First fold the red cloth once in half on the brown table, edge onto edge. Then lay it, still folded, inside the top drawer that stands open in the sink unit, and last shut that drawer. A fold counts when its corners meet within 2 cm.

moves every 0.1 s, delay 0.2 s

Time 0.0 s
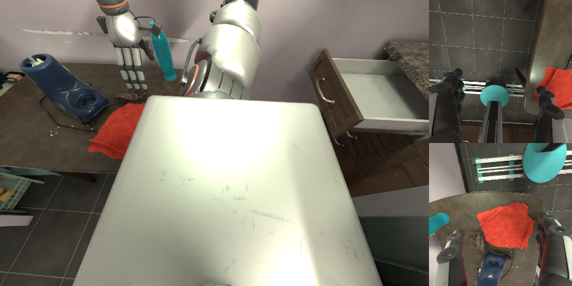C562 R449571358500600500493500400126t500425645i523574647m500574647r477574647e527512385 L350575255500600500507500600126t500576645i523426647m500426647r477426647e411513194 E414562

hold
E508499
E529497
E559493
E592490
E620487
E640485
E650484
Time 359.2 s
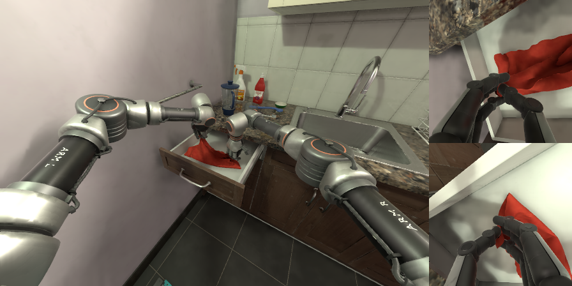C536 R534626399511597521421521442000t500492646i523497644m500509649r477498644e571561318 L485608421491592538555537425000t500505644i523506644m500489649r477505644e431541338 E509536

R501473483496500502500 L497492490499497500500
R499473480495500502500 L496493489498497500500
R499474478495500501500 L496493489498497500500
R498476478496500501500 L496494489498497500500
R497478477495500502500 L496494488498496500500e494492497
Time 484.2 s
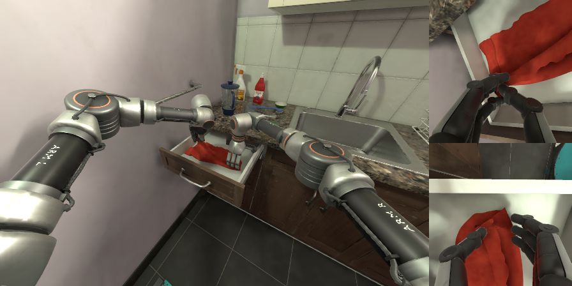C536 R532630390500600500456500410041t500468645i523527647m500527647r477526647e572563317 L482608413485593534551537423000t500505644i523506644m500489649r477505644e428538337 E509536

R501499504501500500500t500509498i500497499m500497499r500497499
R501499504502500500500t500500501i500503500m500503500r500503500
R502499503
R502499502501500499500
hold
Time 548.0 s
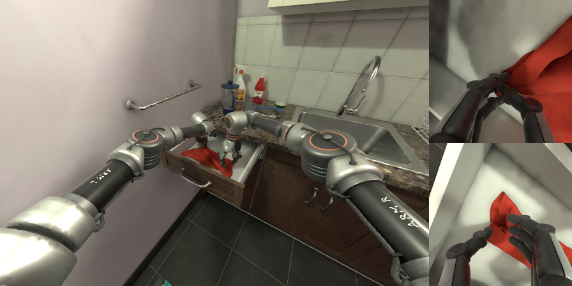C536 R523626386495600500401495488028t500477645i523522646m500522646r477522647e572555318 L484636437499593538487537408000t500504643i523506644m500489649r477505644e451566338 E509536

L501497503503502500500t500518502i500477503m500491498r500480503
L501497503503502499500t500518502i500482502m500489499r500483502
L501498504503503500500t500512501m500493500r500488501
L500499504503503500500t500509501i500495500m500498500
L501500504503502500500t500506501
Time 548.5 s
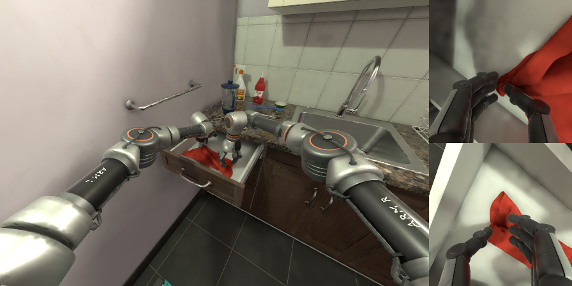C536 R522626386495600500401495488028t500477645i523522646m500522646r477522647e572555318 L485634438501590543483542411020t500518644i523483647m500481646r477485646e446565338 E509536

L501499504502501500500t500505501
L501500503502501500500
L501500502
L500501501t500501501
L500501501
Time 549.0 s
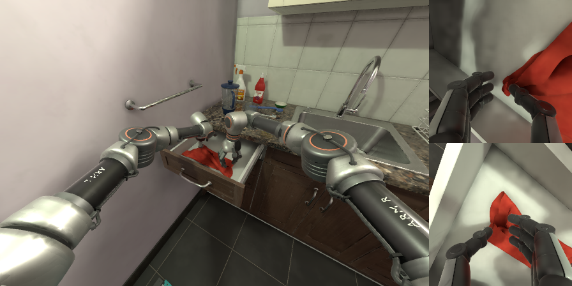C536 R523626386495600500401495488028t500477645i523522646m500522646r477522647e572555318 L485633440502589546480546413026t500524645i523480647m500480646r477480646e445565338 E509536

Lt500499500
Lt500499500
hold
Lt500499500
L499498499t500499500
L499495497t500499500
L499490495499500500500t500499500e492488502
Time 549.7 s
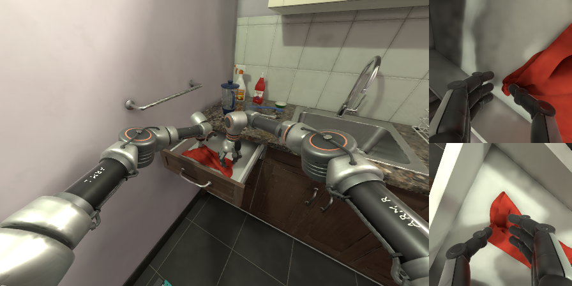C536 R523626386495600500401495488028t500477645i523522646m500522646r477522647e572555318 L485633440502588547480546413025t500523645i523480647m500480646r477480646e445565338 E509536

L498487494498500500500t500499500
L499485494497501501500
L499487495496501501500
L500489496496500501500
L499492497497500501500
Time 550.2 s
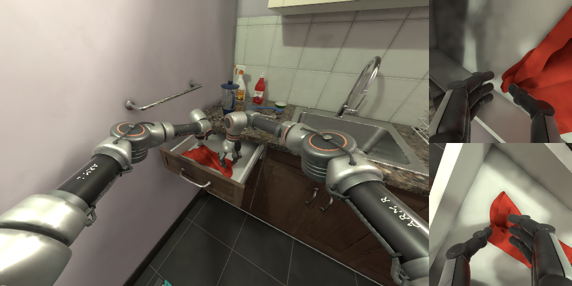C536 R523626386495600500401495488028t500477645i523522646m500522646r477522647e572556318 L485628437501590544479543412024t500522645i523480647m500480646r477480646e441559339 E509536

hold
hold
L501500500
hold
hold
hold
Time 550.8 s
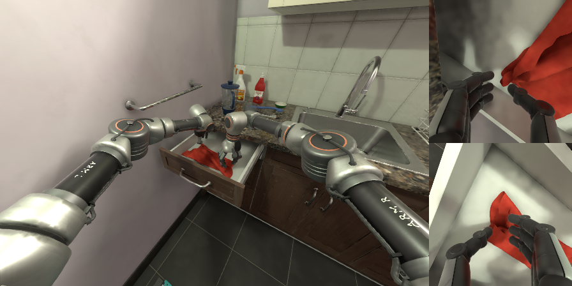C536 R523626386495600500401495488028t500477645i523522646m500522646r477522647e572556318 L485625436501591541479540411024t500522645i523480647m500480646r477480646e442558339 E509536

hold
L500499499
hold
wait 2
L498502502502499499500t500495500i500505500m500505500r500505500
L496505502505499498500
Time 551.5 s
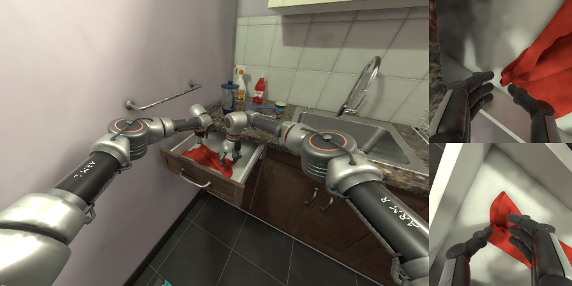C536 R523626386495600500401495488028t500477645i523522646m500522646r477522647e572556318 L485625436501591541478540411024t500522645i523480647m500480646r477480646e441558339 E509536

L496508502506500498500t500495500i500505500
L497510502505500498500t500496499i500502500m500501500r500501500
L500510503t500498500i500501500m500501500r500501500
L503510504t500496499i500502500m500502500r500502500
L505509506t500499500i500501500m500501500r500501500
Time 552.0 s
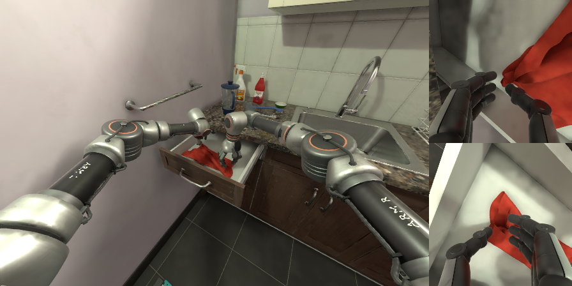C536 R523626386495600500401495488028t500477645i523522646m500522646r477522647e572556318 L483628437503588548481547414014t500517645i523485647m500485646r477485646e436560339 E509536

L505509507
L504509506t500501500
L504507506
L504505505
L502505503
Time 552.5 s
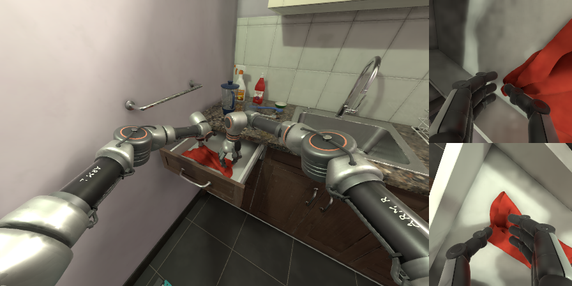C536 R523626386495600500401495488028t500477645i523522646m500522646r477522647e572556318 L485633440503588548481547414012t500515644i523486647m500486646r477486646e445565338 E509536

L501504502
L500503502
Lt500501501
L501502500
hold
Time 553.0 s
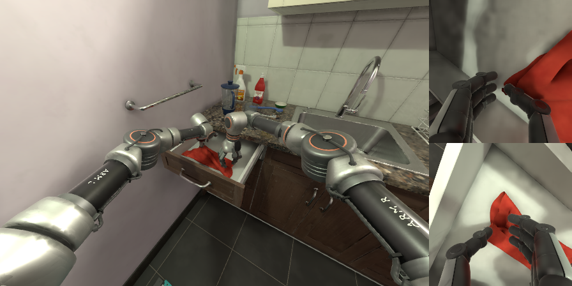C536 R523626386495600500401495488028t500477645i523522646m500522646r477522647e572556318 L486635442503588548481547414012t500515644i523486647m500486646r477486646e448567338 E509536

hold
L500498500t500506501i500497500m500497500r500497500
L500494500t500513501i500491500m500491500r500491500
L500490499t500517501i500489500m500489500r500489500
L499487498499500500500t500511500
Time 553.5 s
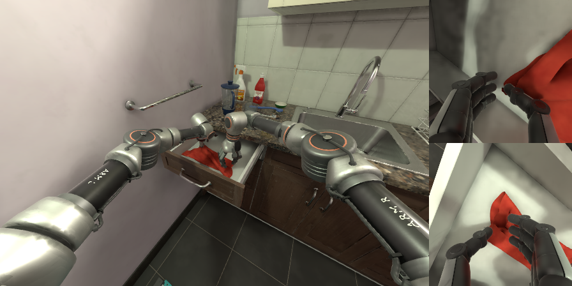C536 R523626386495600500401495488028t500477645i523522646m500522646r477522647e572556318 L486634442503588548481547414017t500518645i523483647m500483646r477483646e448566338 E509536

L499486495498500500500t500504500e493486502
L499487493498500500500
L499487493498501501500
L498489492497501501500
L499491493
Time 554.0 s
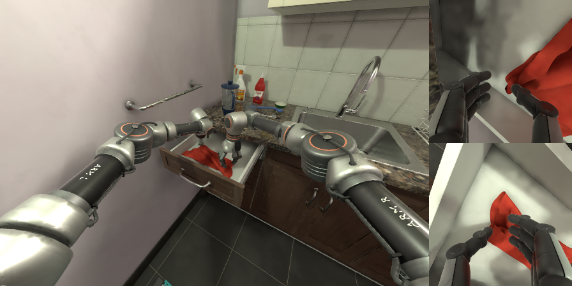C536 R523626386495600500401495488028t500477645i523522646m500522646r477522647e572556318 L486627439502589546480545413036t500528645i523475647m500475646r477475647e443560339 E509536

L499493495498500500500
hold
L500499499
hold
hold
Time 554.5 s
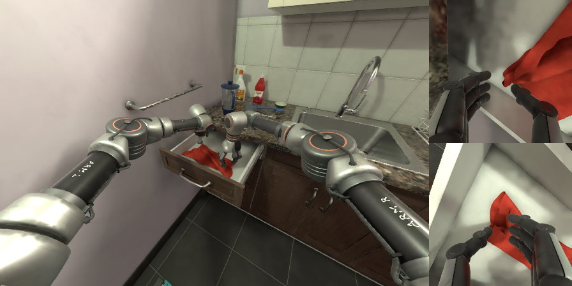C536 R523626386495600500401495488028t500477645i523522646m500522646r477522647e572556318 L485624437502590543479543412035t500528645i523475647m500474646r477475647e440557339 E509536

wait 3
L500500498500503502500
L500499496499507504500
L501498494499510505500
L502499491499513507500
L501499490499515508500
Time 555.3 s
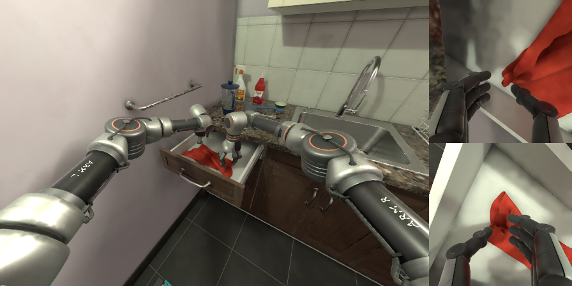C536 R523626386495600500401495488028t500477645i523522646m500522646r477522647e572556318 L486624436502591542472541413035t500528645i523475647m500474646r477475647e439556339 E509536

L501498490498516508500
L501498490498516508500
L501498491498514507500e496491499
L501499493499511506500
L500499494499508504500
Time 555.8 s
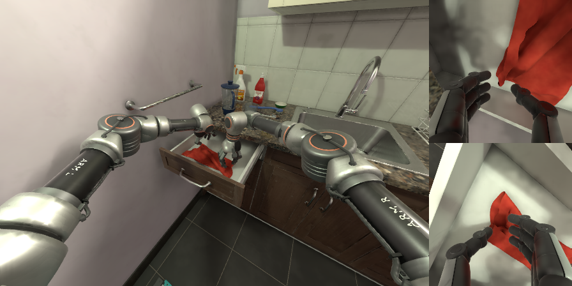C536 R523626386495600500401495488028t500477645i523522646m500522646r477522647e572556318 L486623430500592540443533425035t500528645i523475647m500474646r477475647e436553339 E509536

L500500497499505502500
hold
hold
hold
R499492495503496498500t500506500i500495500m500495500r500494500 L499500501499498500500
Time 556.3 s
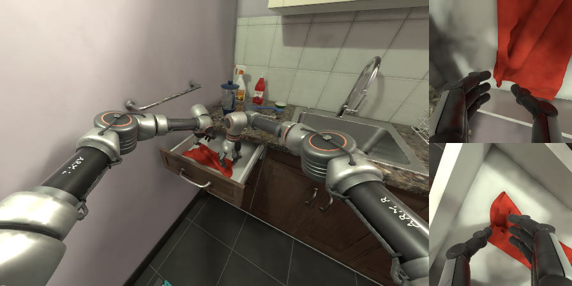C536 R523626386495600499401495488028t500477645i523522646m500522646r477522647e572556318 L486623428500592539433529431035t500528645i523475647m500474646r477475647e435552339 E509536

R498484490506491496500i500489500m500489500r500489500 L498500502498497499500
R499476485509486495500t500506500m500489500r500493500 L498500502498497499500
R498472482510483495500t500506500i500495500m500495500r500494500 L498500503498496499500
R498469479510481494500t500506500i500497500m500496500r500497500 L498500503497495498500
R497469478510479493500t500506498i500497499m500498499r500496499 L497501503496495498500
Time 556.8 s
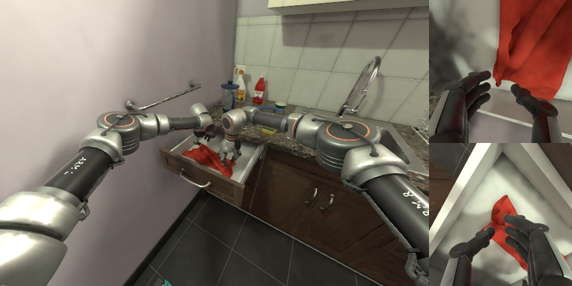C536 R522617380500599512405504469012t500483645i523512647m500513647r477514647e581544317 L486623429499593536438528427035t500528645i523475647m500474646r477475647e437553339 E509536

R497470476510478492500t500503500i500499500m500498500r500498500 L496502504497495499500
R498472474508478491500t500506498i500497499m500497499r500496499 L497502504497495499500
R499475472507478490500t500500501i500500501m500500501r500500501 L498501503498495499500
R499477472506478489500r500501500 L498501503498496499500
R498479472505478489500r500501500 L498501503498496499500
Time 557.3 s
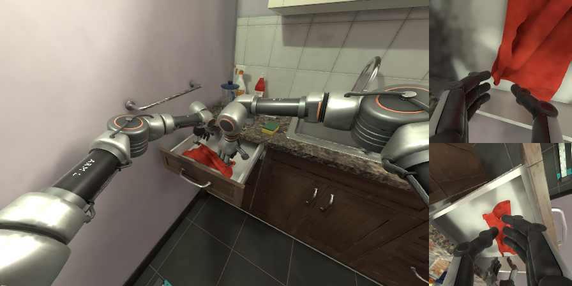C536 R521601367507595532427526437003t500489644i523510646m500510646r477510646e589525311 L484624431499595530446525420035t500528645i523475647m500474646r477475647e443555339 E509536

R499481474504480490500t500499500 L498502503498496499500
R500484478503483491500 L499502502498496500500
R500488483503487493500 L500501502499497500500
R499493491501493496500 L500500501
R499498497
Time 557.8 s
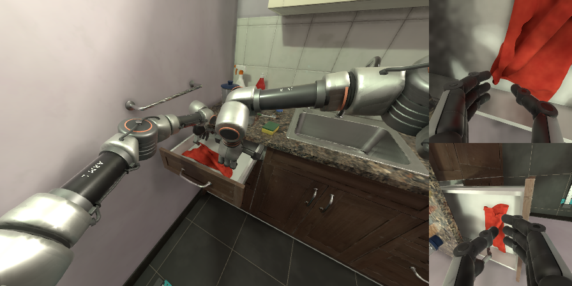C536 R521592355510590542457542420006t500488645i523511647m500511647r477511646e591515307 L483624432498596527451523416035t500528645i523475647m500474646r477475647e449557339 E509536

R499500500
hold
hold
hold
hold
R500499499
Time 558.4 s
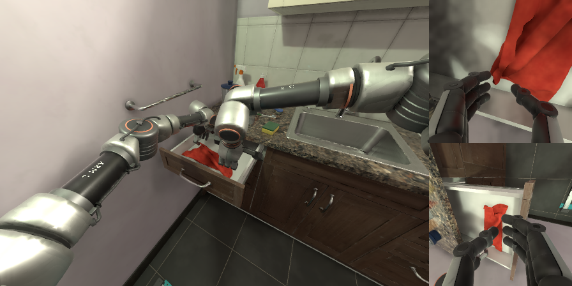C536 R520591353510590543461543419006t500488645i523511647m500511647r477511646e590514306 L483624432498596527452523415035t500528645i523475647m500474646r477475647e449558339 E509536

hold
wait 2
R499500501 L499500501
R497500501500499500500e496497499 L496500501500499500500 B500500498
R494500501 L492500500 B500499495
R492500501501499500500 L488500499500499500500 B500499493
